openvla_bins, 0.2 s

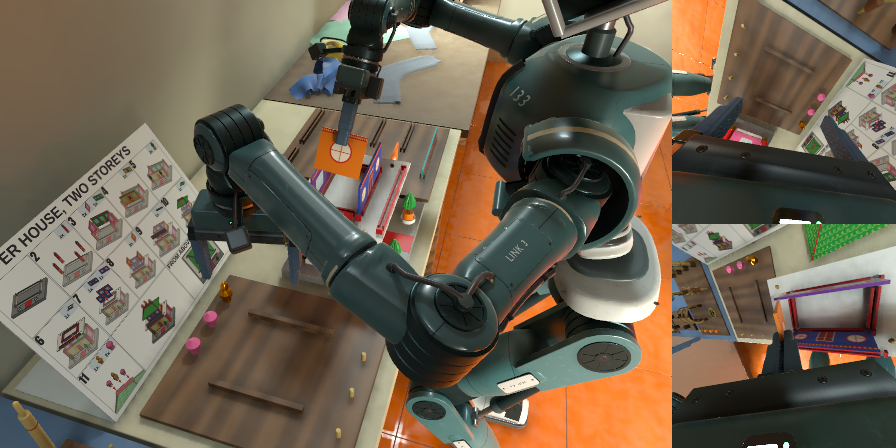R 13 -151 925, -22 93 29, 23 -24 94, 3. L -116 64 714, 1 76 65, -100 -5 7, 110. Base. Camera 749, 0 -76 -65

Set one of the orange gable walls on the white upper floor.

129 132 131 128 128 128 1 128 128 128 128 128 128 255 128 128 128
